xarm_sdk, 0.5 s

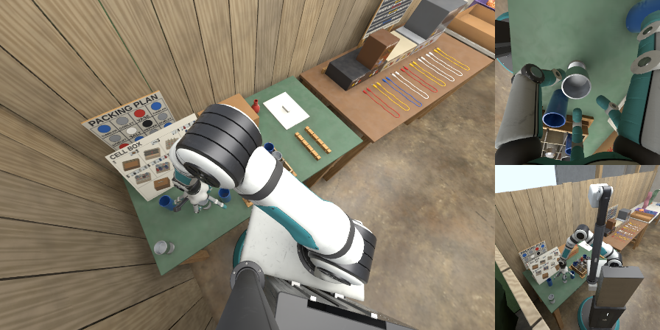R 175 464 116, 0 0 -100, 98 18 0, 70, tips 0 -43 146, 112 -36 129, 26 34 147, -25 34 147, -113 -37 129. Base. Camera 0 205 965, 42 10 -90, 24 -97 0
arm.set_servo_cartesian([175.3, 464.1, 116.0, 179.7, -0.2, 100.2])
arm.set_gripper_position(376)
arm.move_thumb(0.0, -43.1, 146.5)
arm.move_index(112.4, -36.4, 129.3)
arm.move_middle(25.6, 34.4, 146.9)
arm.move_ring(-25.4, 34.4, 146.9)
arm.move_little(-112.6, -37.0, 129.3)
base.move(0.0, 0.0, 0.0)

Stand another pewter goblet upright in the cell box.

arm.set_servo_cartesian([170.3, 464.6, 89.8, 179.7, -0.2, 100.2])
arm.move_thumb(0.0, -43.2, 146.5)
arm.move_index(112.5, -36.4, 129.2)
arm.move_middle(25.7, 34.5, 146.8)
arm.move_ring(-25.6, 34.4, 146.9)
arm.move_little(-111.9, -36.6, 129.4)
